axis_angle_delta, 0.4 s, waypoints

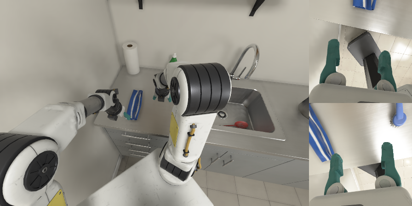R 365 -349 1099, 21 -20 -96, -71 -71 0, 72. L 393 -111 1100, 17 -17 -97, -74 -67 -1, 72. Camera 3 -45 1658, 51 -35 -79, -57 -82 0

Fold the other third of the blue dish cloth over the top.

right position: -1.7 0.3 0.7; rotation: 0.61 0.79 0.05 0.6
left position: -0.4 0.6 0.6; rotation: -0.56 -0.83 0.00 0.4
